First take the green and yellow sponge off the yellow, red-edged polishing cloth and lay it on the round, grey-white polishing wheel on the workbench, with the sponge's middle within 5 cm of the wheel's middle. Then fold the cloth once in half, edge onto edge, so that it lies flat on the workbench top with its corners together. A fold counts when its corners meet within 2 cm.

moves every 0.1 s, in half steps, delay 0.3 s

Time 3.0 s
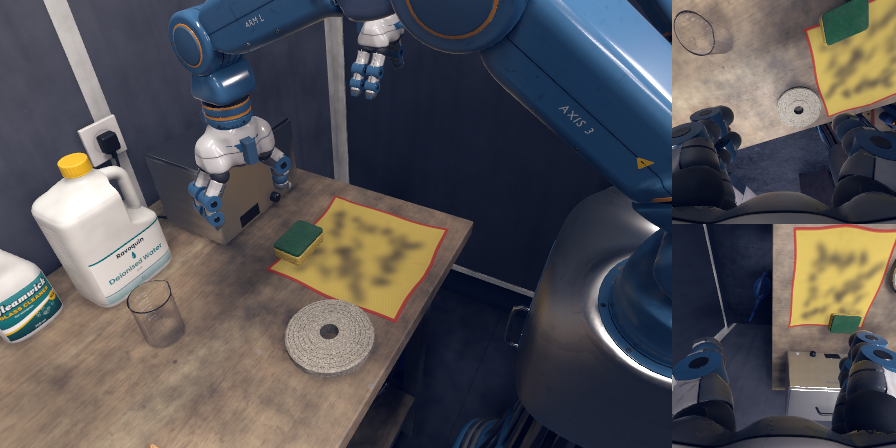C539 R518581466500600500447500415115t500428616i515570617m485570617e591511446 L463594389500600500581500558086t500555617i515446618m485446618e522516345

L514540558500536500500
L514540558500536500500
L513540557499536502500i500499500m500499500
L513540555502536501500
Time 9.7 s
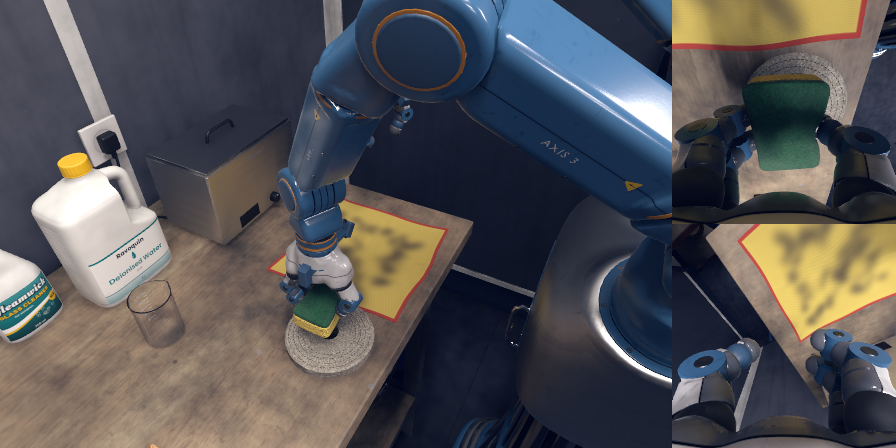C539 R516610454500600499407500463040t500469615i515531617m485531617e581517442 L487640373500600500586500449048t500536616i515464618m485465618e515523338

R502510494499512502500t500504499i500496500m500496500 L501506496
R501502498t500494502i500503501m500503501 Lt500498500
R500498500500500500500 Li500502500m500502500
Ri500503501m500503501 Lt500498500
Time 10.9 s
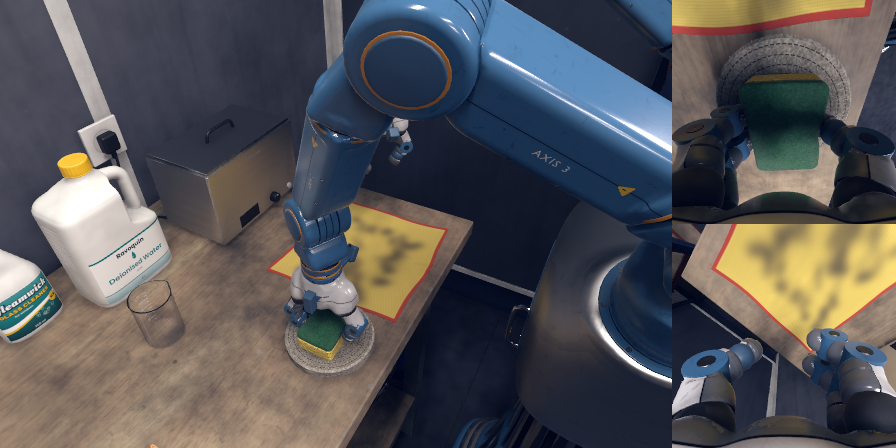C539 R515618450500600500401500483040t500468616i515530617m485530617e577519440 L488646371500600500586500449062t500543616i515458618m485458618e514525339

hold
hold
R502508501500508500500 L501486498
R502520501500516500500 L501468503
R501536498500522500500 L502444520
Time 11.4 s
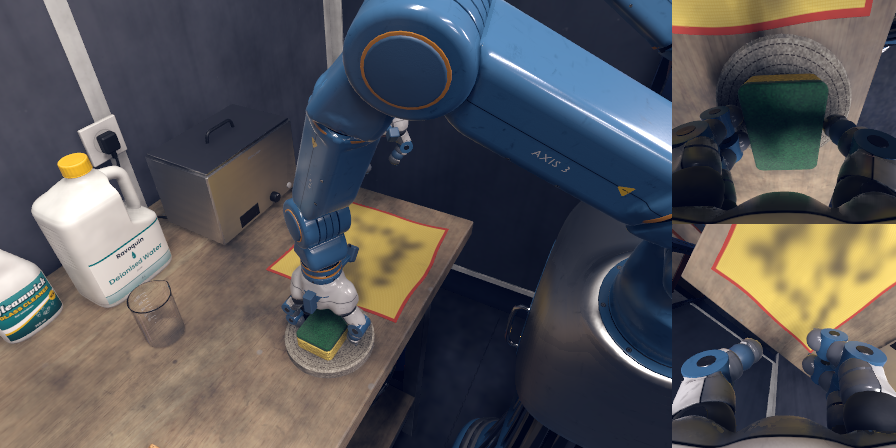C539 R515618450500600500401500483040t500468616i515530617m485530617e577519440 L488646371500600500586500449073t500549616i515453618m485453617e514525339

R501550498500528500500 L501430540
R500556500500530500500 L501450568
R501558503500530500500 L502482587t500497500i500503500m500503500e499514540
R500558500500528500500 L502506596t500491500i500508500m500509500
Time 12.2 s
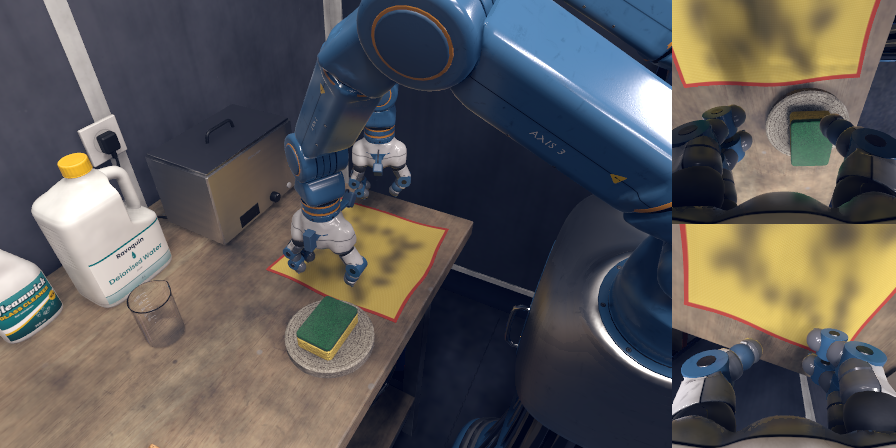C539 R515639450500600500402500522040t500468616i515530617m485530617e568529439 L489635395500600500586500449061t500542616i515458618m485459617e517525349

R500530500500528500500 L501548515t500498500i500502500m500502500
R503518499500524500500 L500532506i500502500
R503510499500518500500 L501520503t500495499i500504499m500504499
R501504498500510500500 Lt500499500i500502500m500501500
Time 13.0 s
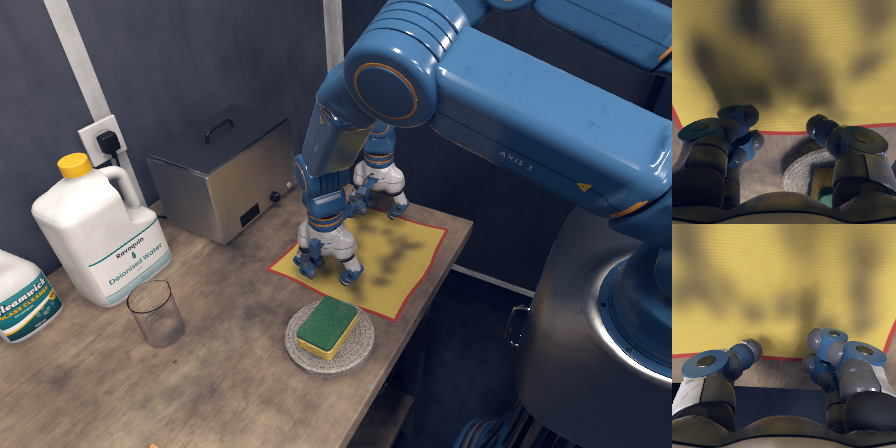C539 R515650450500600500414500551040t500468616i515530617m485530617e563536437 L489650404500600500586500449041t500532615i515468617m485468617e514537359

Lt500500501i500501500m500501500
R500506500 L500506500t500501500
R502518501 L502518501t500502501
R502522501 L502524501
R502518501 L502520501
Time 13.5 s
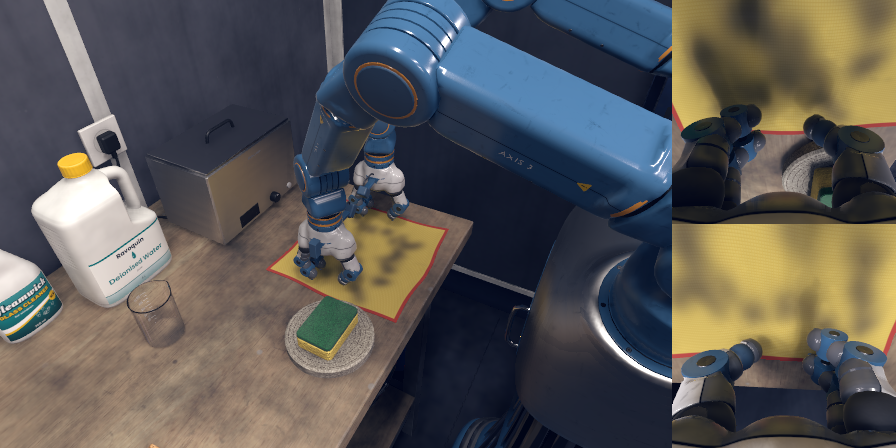C539 R515650450500600500414500551040t500468616i515530617m485530617e563537437 L489650404500600500586500449038t500531616i515470617m485470617e514537360

R502510501 L501510498
R503506499 L501506498
Lt500501500
hold
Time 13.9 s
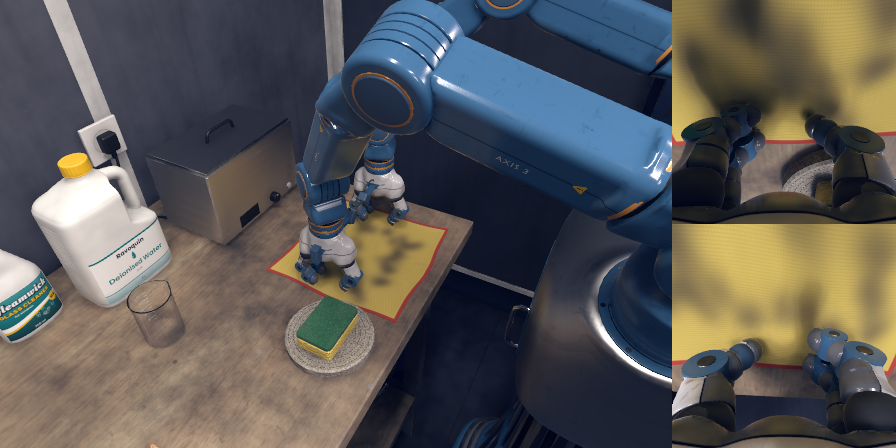C539 R515654451500600500414500551040t500468615i515530617m485530617e562539438 L489654404500600500586500449039t500532616i515470617m485470617e514540361

Rt500500501
R500506500t500504501i500495500m500495500 L500504500t500496500i500505500m500504500
R497506501 L497504501
R497506503t500505500i500495500m500495500 L495504503i500505500m500504500
R494506504t500505500i500495500m500495500 L492504504t500496500i500505500m500504500
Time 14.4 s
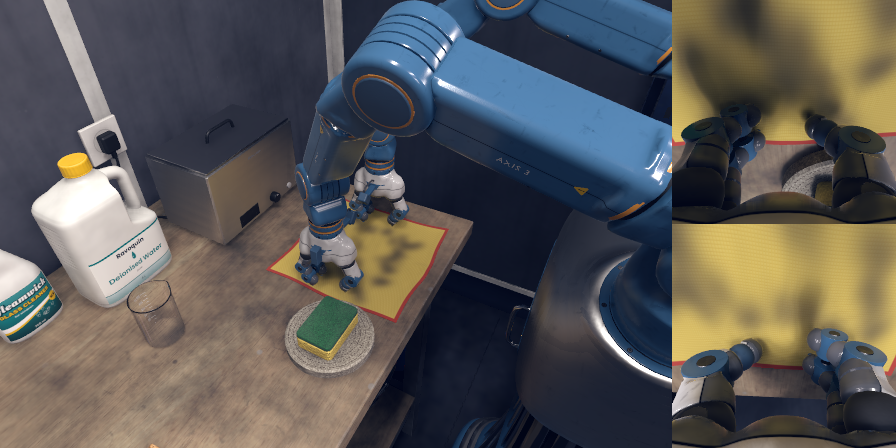C539 R516654450500600500414500551040t500468616i515530617m485530617e562539438 L489654404500600500586500449039t500531615i515470617m485470617e514540361

R492506506t500505500i500495500m500495500 L492504504t500496500i500505500m500504500
R494506504t500505500i500495500m500495500 L494504504t500496500i500505500m500504500
R494506504t500505500i500495500m500495500 L494504504t500496500i500505500m500504500
R494506504t500505500i500495500m500495500 L494504504t500496500i500505500m500504500
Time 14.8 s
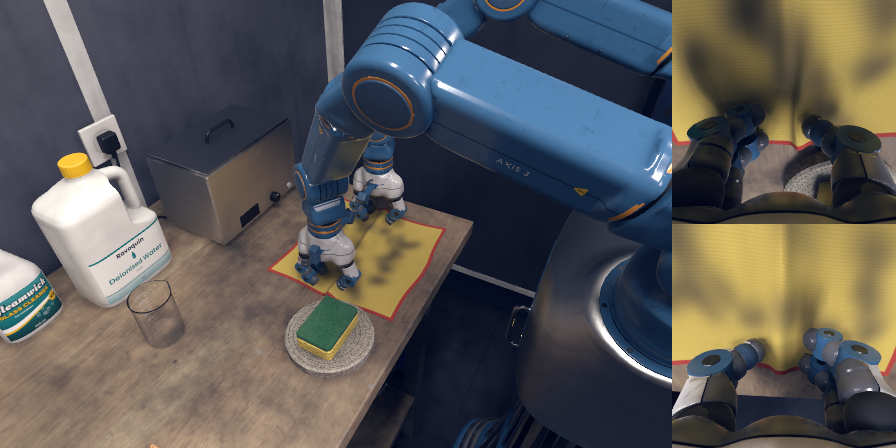C539 R515654451501600499414501551030t500473616i515525617m485525617e562540438 L488654404500600500586500449030t500527615i515475617m485474617e513541361

R494506504t500505500i500495500m500495500 L492504504i500505500m500504500
R492506504t500504500i500495500m500495500 Lt500496500i500505500m500504500
R492506504t500504500i500495500m500495500 L495502503t500497501i500505500m500504500
R494506504t500504501i500495501m500495501 L492502504t500497501i500505501m500504500
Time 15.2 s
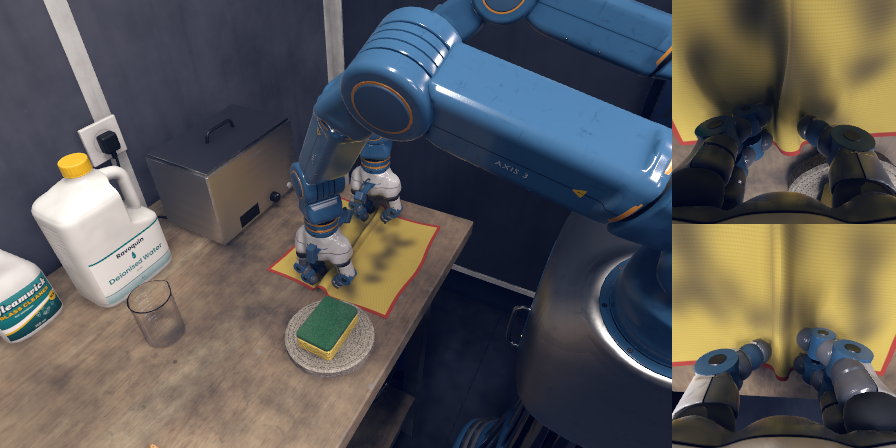C539 R514654452500600500414501551019t500478616i515519617m485519617e562541438 L487654405500600500586500449020t500523615i515481617m485479617e513542361

R495506503t500504500i500494503m500494503 L492504504t500496500i500506503m500504500
R495506503t500504500i500494502m500494502 L494504504t500495500i500506502m500505500
R497506503t500505500i500495501m500495501 Lt500495500i500505501m500505501
Ri500497500m500497500 L497506501t500495500i500503500m500506503
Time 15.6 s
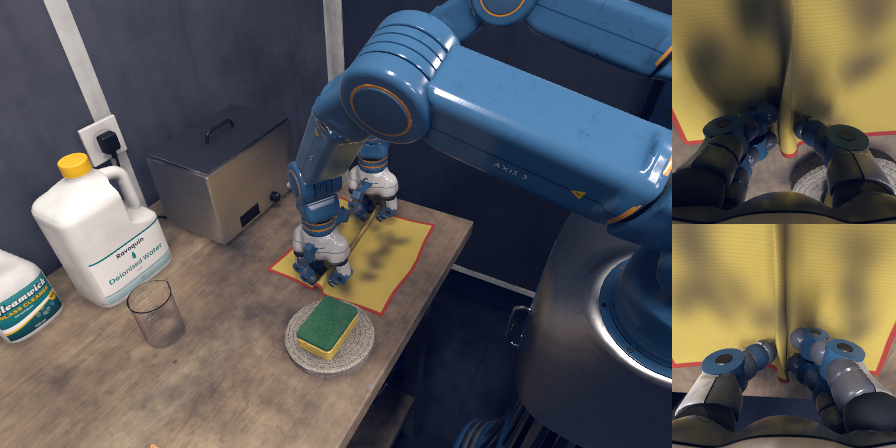C539 R512654453500600500414500551008t500483616i516513618m485513618e562542438 L485654406500600500586500449012t500519616i515486618m485483617e513543361

R500508500t500505500 Lt500495500m500507502
Rt500505500 Lt500495500m500506500
Rt500501499 Lt500495500m500504499
Rt500500499 Lt500495500
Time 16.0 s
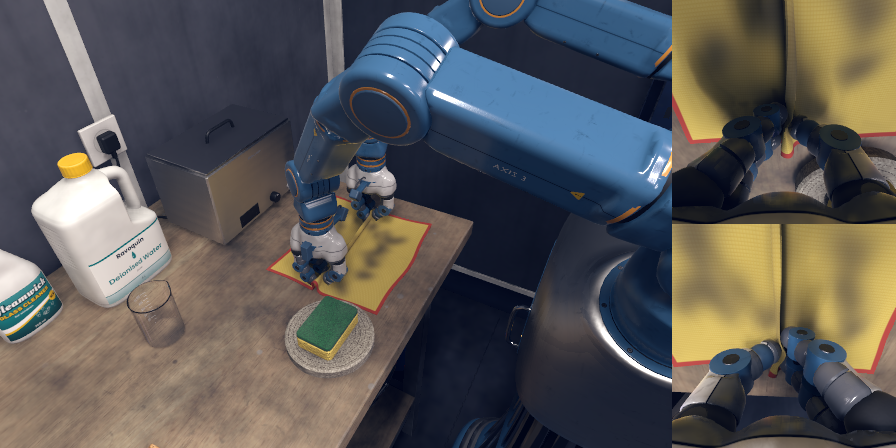C539 R511653453500600500414500551000t500487616i516505618m485505618e561542438 L484653407499600501586501449000t500514616i515494619m485489619e513543361

Ri500499500 Lt500494500
Rt500507498i500498499m500498499 Lt500498499i500497501
Rt500513495i500495497m500495497 Lt500500499i500498501
R500508500500500500500t500517492i500491495m500491495 Lt500495497i500501500m500501500
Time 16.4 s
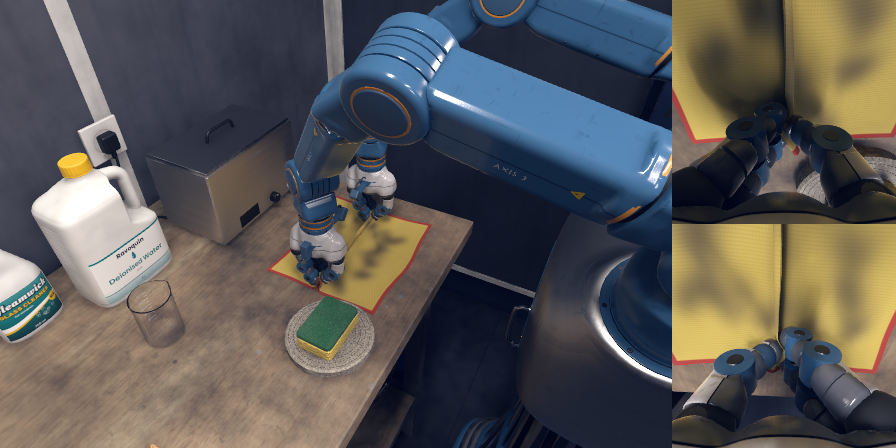C539 R511653453500600500414500551000t500487616i515505618m485505618e561542438 L484653407499600500586501449000t500510617i515493619m485493619e513543361

R500508500t500516491i500490494m500490494 Lt500490495i500505498m500504498
Lt500486492i500509496m500508496
Lt500486491i500510495m500509495
hold
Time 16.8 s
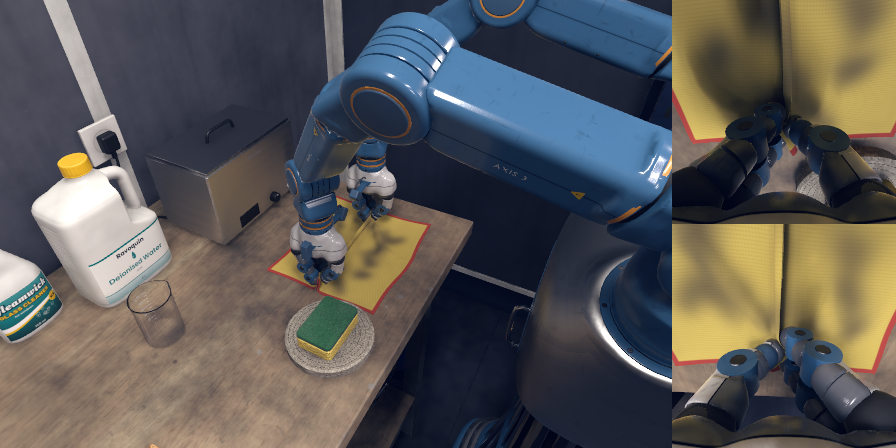C539 R511653453500600500414500551000t500490617i516506619m484506619e561542438 L484653407499600500586501449000t500510617i515492620m485493619e513543361

Lt500486491
R500506500t500512492i500491495m502493496 L501506498t500488492i500507496m500507496
R498504499t500511494i500492496m502494497 L502502501t500490494i500506497m500506497
R499500497t500510494i499493496m502495497 L502498501t500491494i500506497m500505497
R499498497t500509495i499493497 L502498501t500492495i500505498m501505498
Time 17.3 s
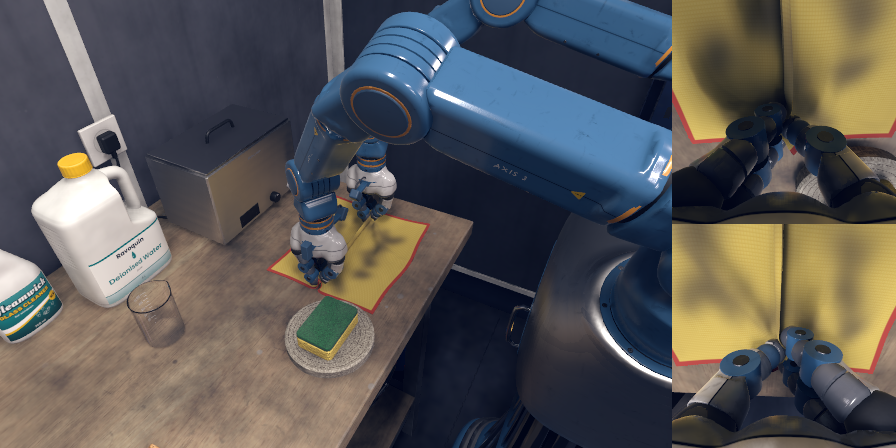C539 R511653453500600500414500551000t500491617i516507619m483505618e561542438 L485653407499600500586501449000t500508617i515493619m484493619e513543361

R501494498 L502494501
R500486500m502496498 L500486500t500493496m501504498
R500476500i499494497 L499476502i499504498
R497466501t500508495m502497498 L497466501
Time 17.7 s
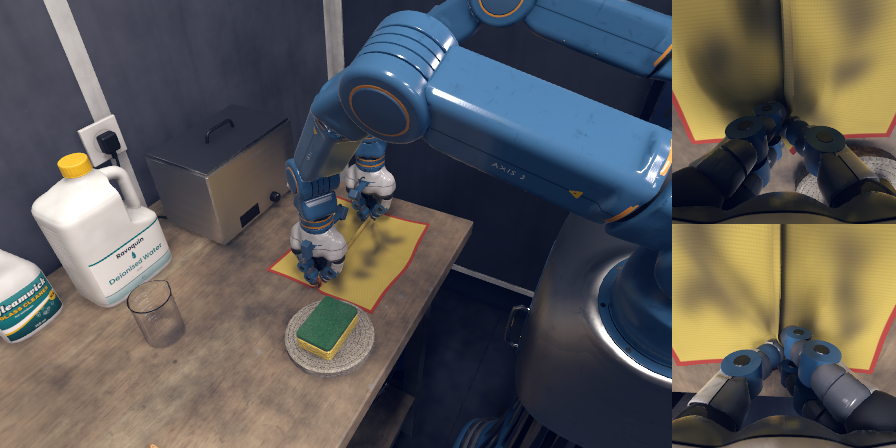C539 R511653453500600500414500551000t500491617i517507619m483504618e562542438 L485653407500600500586500449000t500507616i516492619m484492620e513542361

R496460501 L497460501t500494496
R497464501 L497462501
R499472502i499495497 L497472501
R500486500 L500486500
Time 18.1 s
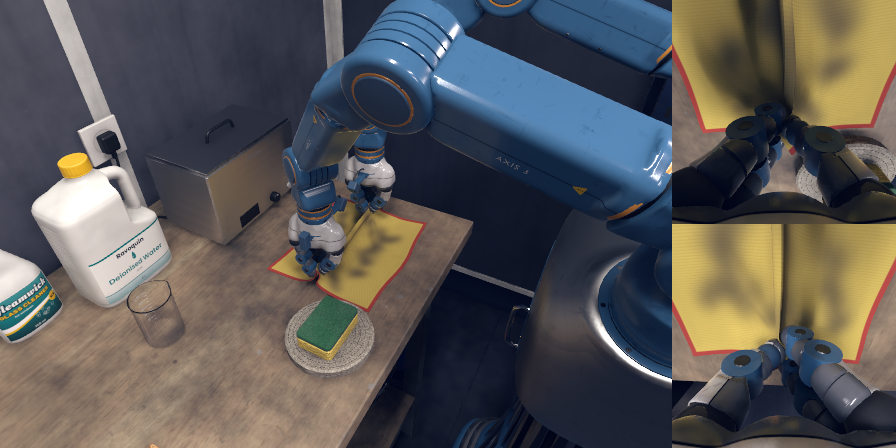C539 R510646453500600500414500551000t500491617i517506619m483504618e563537438 L484646407500600500586500449000t500507616i516492619m484492620e514538360

Rt500508496
L500500500i499503499
hold
R499496502 L500496500
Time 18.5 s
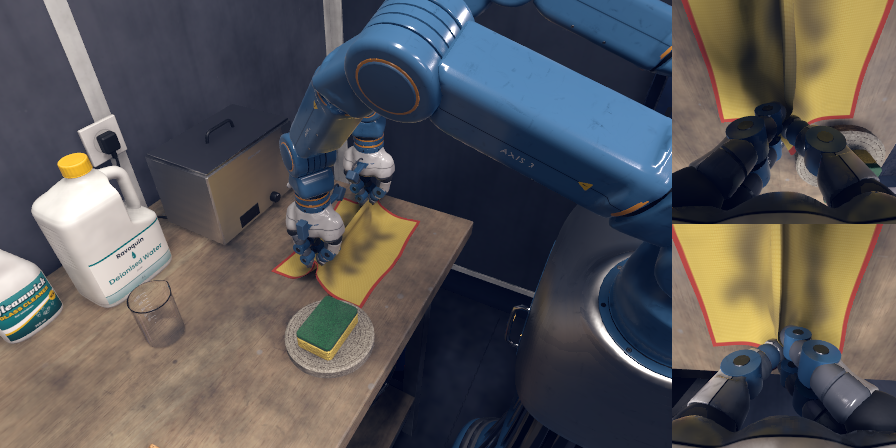C539 R510642453500600500414500551000t500491617i517506618m483504618e564535437 L484642407500600500586500449000t500508616i516493619m484492620e515536359

R494486504 L495488503
R487470508t500508495 L487472508
R477452513 L477452513
R471438518 L469436517
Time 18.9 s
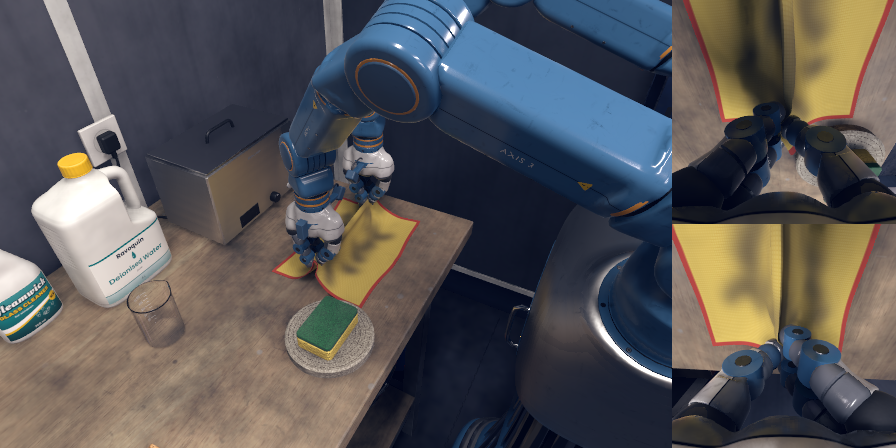C539 R509641454500600500414500551000t500491617i517505618m483504618e564535437 L483641408500600500586500449000t500507616i516492620m484492620e515535359

R468432519 L466432518
R468434519 L468436519
R471442518 L471442518
R477454513 L478452514
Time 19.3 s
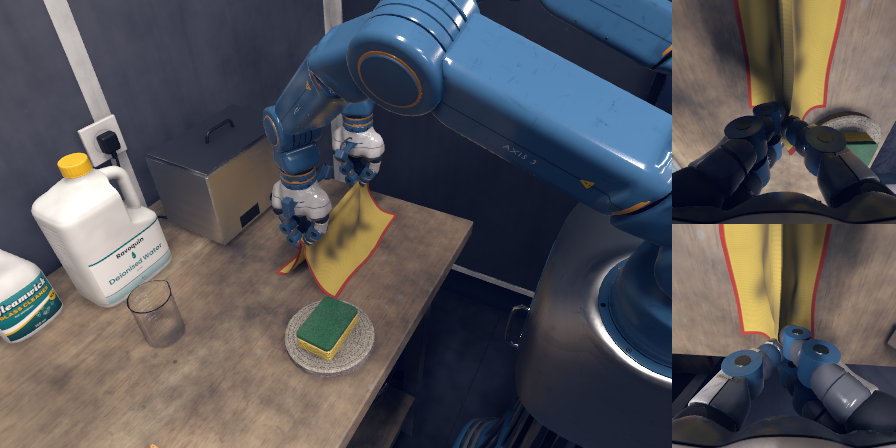C539 R502627458500600500414500551000t500491617i517505618m483504618e565532437 L476627412500600500586500449000t500507616i516492620m484492620e516533358

R485470508 L486468510
R492482504 L492482506
R497492501
hold
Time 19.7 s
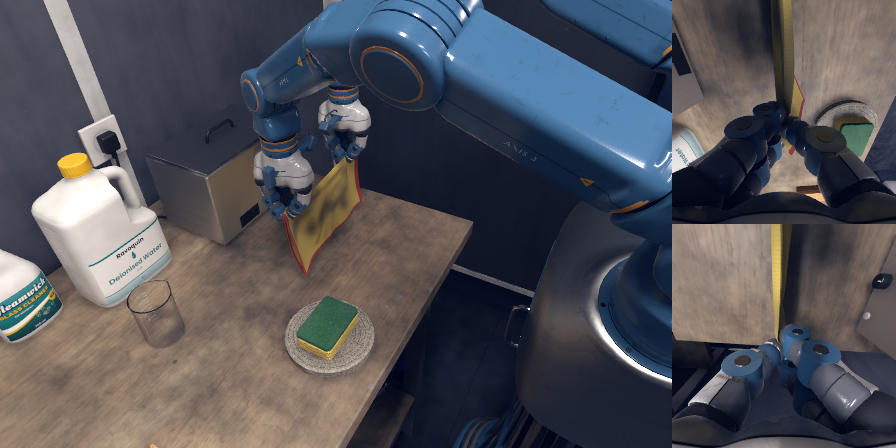C539 R498618460500600500414500551000t500491617i517505618m483504618e565533437 L472618415500600500586500449000t500507616i516492620m484492620e516533359

hold
hold
hold
hold
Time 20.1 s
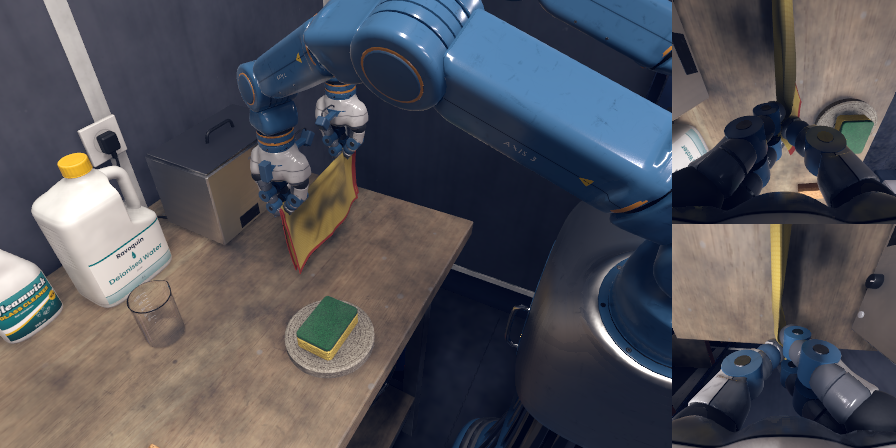C539 R498617461500600500414500551000t500491617i517505618m483504618e565533437 L471617415500600500586500449000t500507616i516492620m484492620e516533359

hold
hold
hold
hold
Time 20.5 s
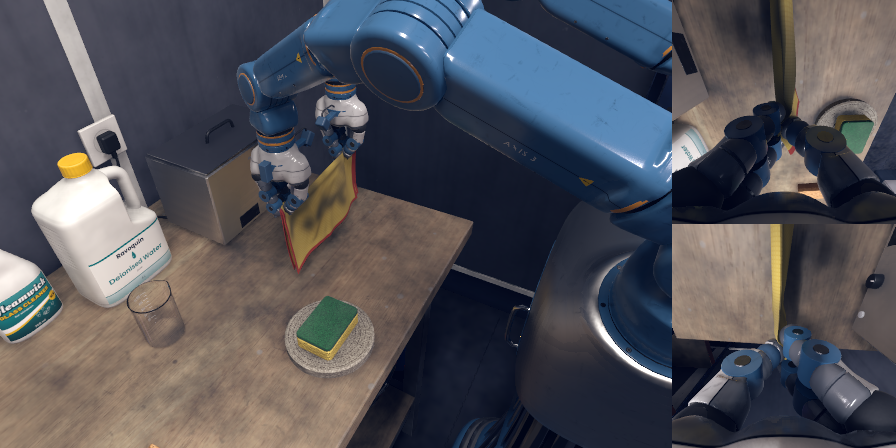C539 R498618461500600500414500551000t500491617i517505618m483504618e565533437 L471617415500600500586500449000t500507616i516492620m484492620e516533359

hold
hold
hold
hold
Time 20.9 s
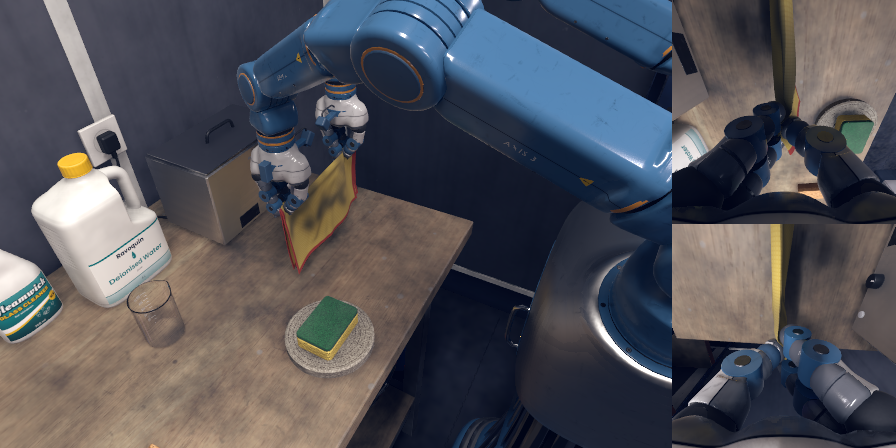C539 R498618461500600500414500551000t500491617i517505618m483504618e565533437 L471617415500600500586500449000t500507616i516492620m484492620e516533359

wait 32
Le509494511
Le520488523
R502498501 Le522488528
Le523490531
Le525492532
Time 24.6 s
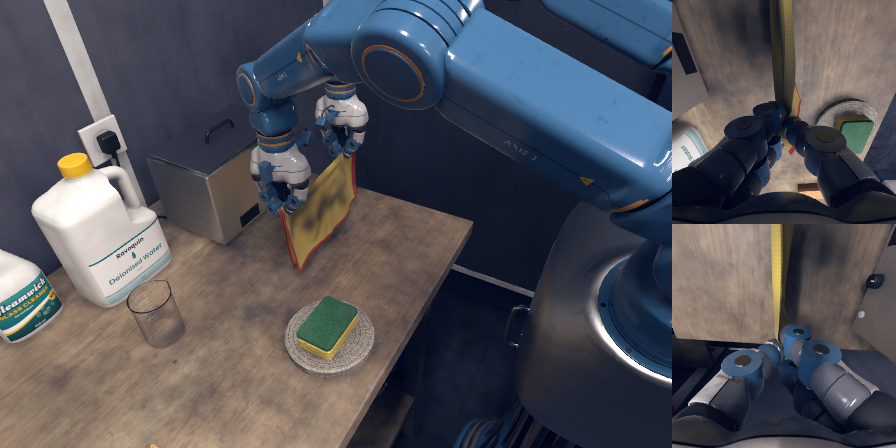C539 R497618461500600500414500551000t500491617i517505618m483504618e565533437 L471617415500600500586500449000t500507616i516492620m484492620e518532362

Le525494532
Le525496532
Le525498534
Le525502534
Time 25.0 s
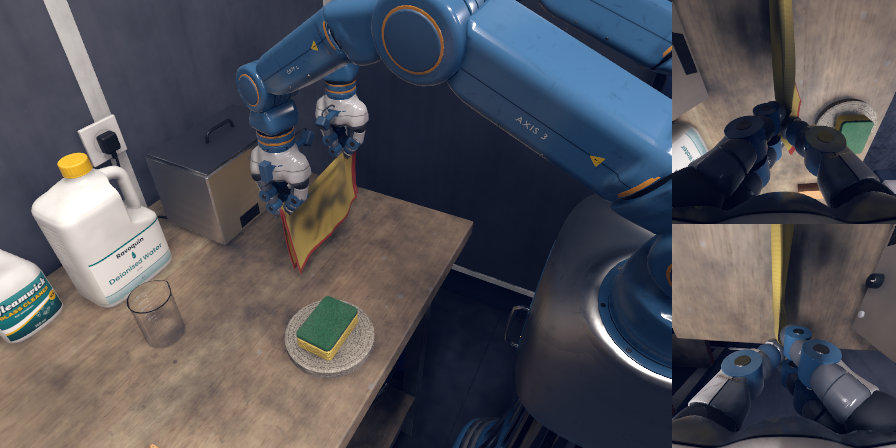C539 R498618461500600500414500551000t500491617i517505618m483504618e565533437 L471617415500600500586500449000t500507616i516492620m484492620e524530369

Le525504534
R503502497501500503500 L503500497501500503500e525498525
R510506495506500508500 L510504495504500508500
R521510488508500513500 L522512486506500513500
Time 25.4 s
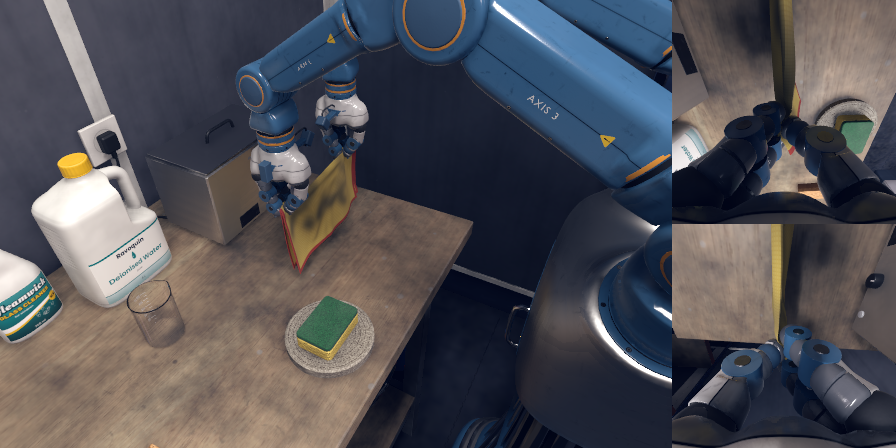C539 R498617461500600500414500551000t500491617i517505618m483504618e565533437 L471617415500600500586500449000t500507616i516492620m484492620e530530376

R535516478509500516500 L535518476509500516500
R550524470511500516500 L550522470511500518500
R558526465511500518500 L559526467511500518500
R560532465511500518500 L560532465511500518500
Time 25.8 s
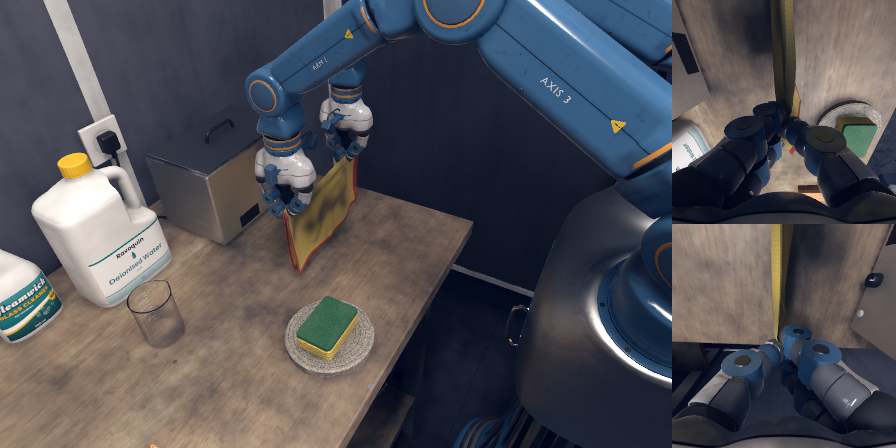C539 R501620459493600504414492551000t500491617i517505618m483504618e569525435 L474619413493600504586508449000t500507616i516492620m484492620e535523376

R556542466511500518500 L555542468511500518500m501504498
R549552468511500518500 L548552470511500518500
R546558471509500518500 L545558473511500518500
R542558474509500518500 L542558474511500518500
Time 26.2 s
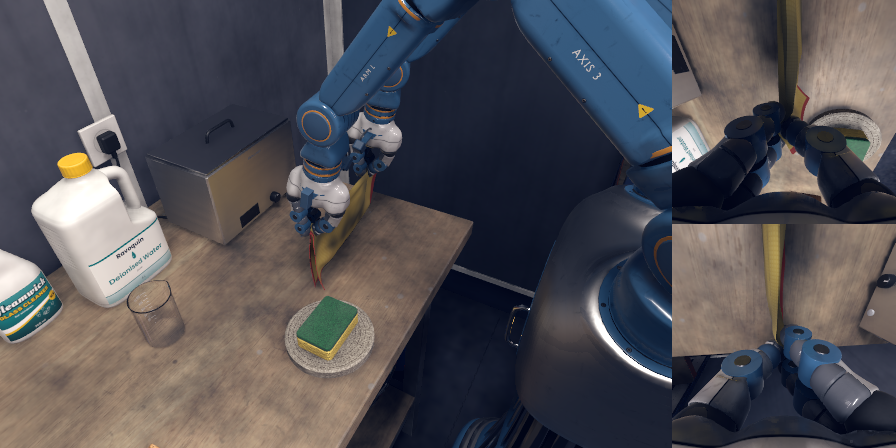C539 R513627452479597513417475550000t500491617i517505618m483504618e573515428 L487626406479597512583524450000t500507616i516492620m484492620e541514373

R542558474511500518500 L542558474511500518500
R542556474513500519500 L542556474511500518500
R541548473513500519500 L541548473513500519500
R537538477511500518500 L537538477511500516500
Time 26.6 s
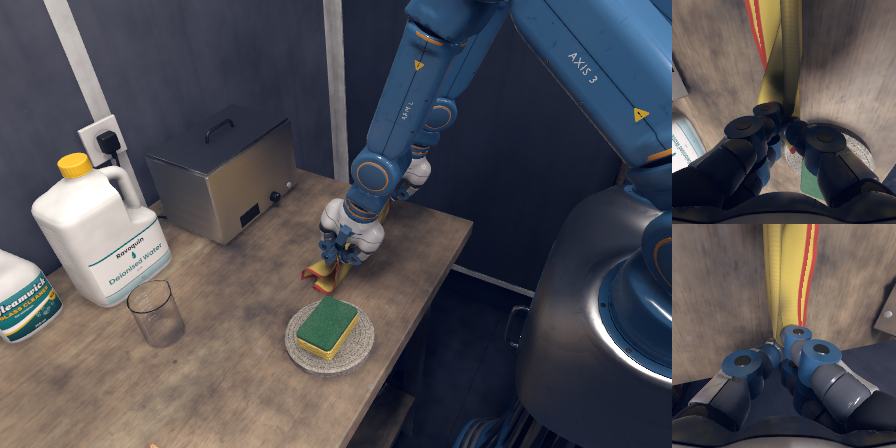C539 R523640445466592520421461548000t500491617i517505618m483504618e564520414 L497639400466592520579540453000t500507616i516492620m484491620e537518373

R534528482508500515500 L534528482508500513500
R525518487505500510500 L525518487505500510500
R516510491 L518510491503500505500
R509506492 L510504495
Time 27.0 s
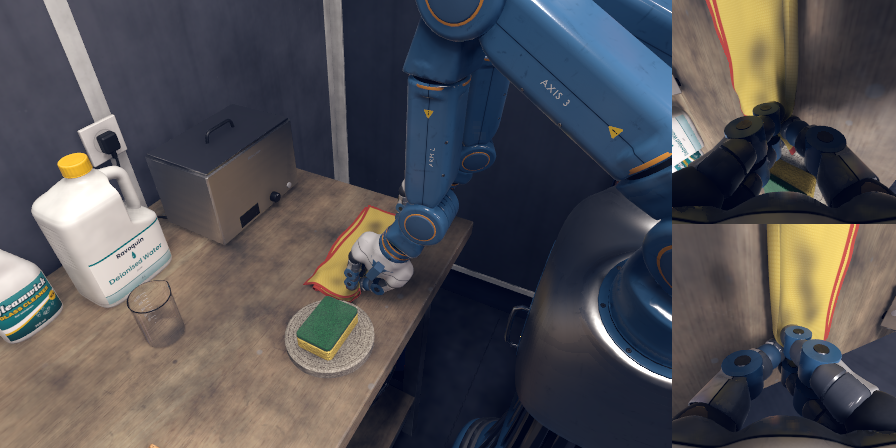C539 R532650440454584528428446543000t500491617i517505618m483504618e556531400 L506649394454585527573553457000t500507616i516492620m484491620e532527376

L503502497
hold
hold
hold
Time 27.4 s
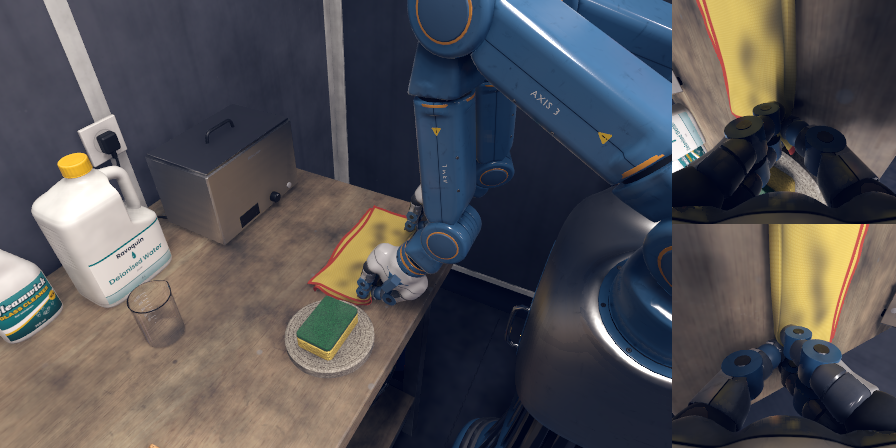C539 R535652438451582529429443543000t500491617i517505618m483504618e554534399 L509651393451583529571556458000t500507616i516492620m484491620e532529378

Rt500506496i498497498m502498499 Lt500496498i499502499m501502499
Rt500498498i498504500m502505501 Lt500504500i499496500m501497500
Rt500488500i498512500m502513501 Lt500514501i499489498m501490499
Rt500486500i498516500m502517500 Lt500516501i499487499m501488498
Rt500486500i498516498m502517499 Lt500515501i500487498
Rt500493499i499512499m501512500 Lt500508499i500491499m500491499
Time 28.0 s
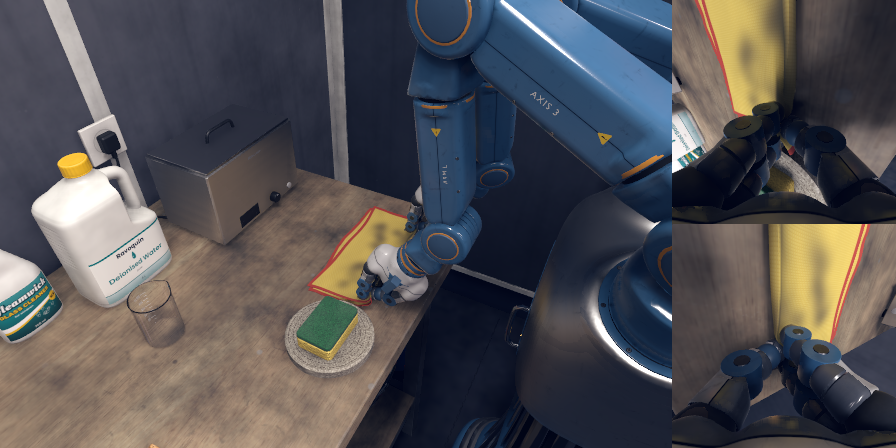C539 R535652438451583529429444543000t500490617i517505618m483505618e555534399 L509651392451583529571556458000t500508616i516491620m484491620e532529378

Rt500496499m500506500 Lt500503499
Li500498500m500497500
Rm500501500
Rt500498501
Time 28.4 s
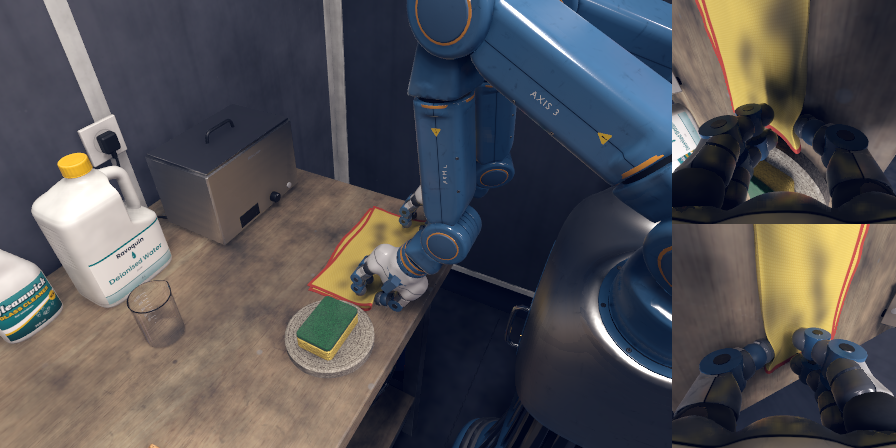C539 R535652438451582529429443543019t500478616i515519617m485520617e555534399 L509651392451583529571556458019t500522616i515480617m485480617e532529378

L500498500
R500496500t500497501 L500496500
R503496499 L503496499
R505496497t500499501 L505494497
R510494495 L510494495
